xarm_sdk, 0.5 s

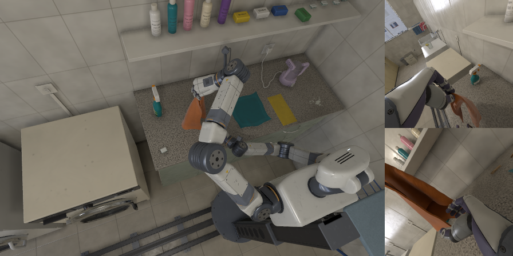R 523 231 165, 41 91 -4, 91 -41 0, 42, tips 15 19 125, 21 75 125, 4 75 125, -13 75 122, -28 78 109. L 589 289 463, 25 -4 -97, -17 -98 0, 1, tips 13 -33 125, 21 -49 125, 6 -49 126, -12 -47 122, -27 -49 110. Base. Camera 125 566 1196, 37 -23 -90, -34 -93 10
right.set_servo_cartesian([523.5, 230.8, 164.5, 178.4, -87.8, 67.6])
right.set_gripper_position(368)
right.move_thumb(15.2, 18.8, 124.7)
right.move_index(21.2, 75.4, 125.2)
right.move_middle(3.9, 75.2, 125.1)
right.move_ring(-12.7, 75.5, 121.6)
right.move_little(-27.8, 78.1, 109.5)
left.set_servo_cartesian([589.2, 289.2, 462.7, -180.0, -15.0, -10.0])
left.set_gripper_position(5)
left.move_thumb(13.2, -33.3, 124.7)
left.move_index(20.9, -48.7, 125.1)
left.move_middle(5.8, -48.9, 125.9)
left.move_ring(-12.4, -46.9, 122.0)
left.move_little(-27.2, -49.2, 109.5)
base.move(0.0, 0.0, 0.0)

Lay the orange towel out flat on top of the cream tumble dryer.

right.set_servo_cartesian([542.5, 265.7, 161.4, 178.6, -87.8, 67.4])
right.set_gripper_position(223)
right.move_thumb(15.3, 27.3, 124.7)
right.move_index(21.2, 66.6, 125.2)
right.move_middle(3.9, 65.9, 125.2)
right.move_ring(-12.7, 66.2, 121.6)
right.move_little(-27.9, 70.2, 109.5)
left.set_servo_cartesian([589.3, 289.9, 462.6, -180.0, -15.0, -10.0])
left.set_gripper_position(0)
left.move_thumb(19.6, -68.4, 108.9)
left.move_index(18.6, -30.7, 116.4)
left.move_middle(4.9, -37.9, 119.7)
left.move_ring(-12.4, -47.5, 121.9)
left.move_little(-27.1, -49.1, 109.5)
